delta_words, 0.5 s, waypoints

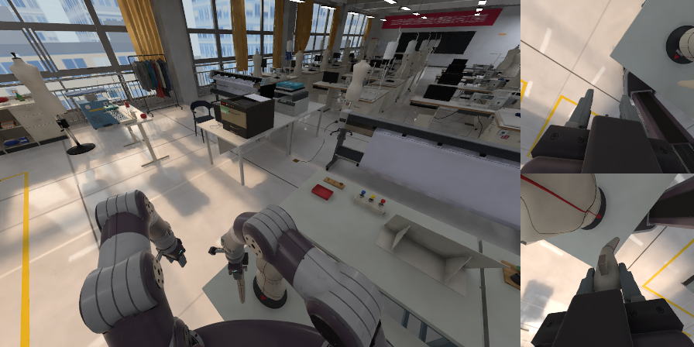R -93 756 323, 0 100 0, 3 0 -100, 42. L -367 775 370, 0 100 0, 95 0 -32, 49. Base. Camera 1176, 0 61 79, 100 0 0

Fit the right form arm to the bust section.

R left 4 down 1 away 3 tipaway 0 close 11 L left 4 down 2 away 3 tipaway 0 B534546501
